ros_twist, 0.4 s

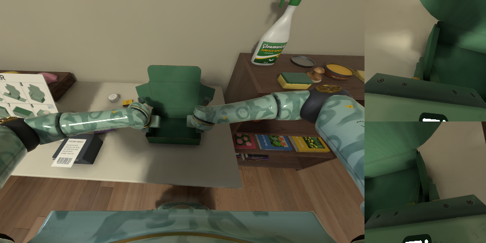R 500 -76 814, 47 -2 -88, -5 -100 0, 16. L 504 151 805, 44 -2 -90, -4 -100 0, 9. Base. Head 0 54. Camera 158 0 1314, 58 0 -81, 0 -100 0

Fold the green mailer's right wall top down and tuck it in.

right_twist: {linear: {x: -0.002, y: -0.007, z: -0.018}, angular: {x: 0.01, y: -0.01, z: 0.01}}
right_gripper: {position: 0.008}
left_twist: {linear: {x: 0.000, y: 0.000, z: 0.000}, angular: {x: 0.00, y: 0.00, z: 0.00}}
left_gripper: {position: 0.007}
cmd_vel: {linear: {x: 0.000, y: 0.000}, angular: {z: 0.000}}
head: {pan: 0.00, tilt: 0.00}
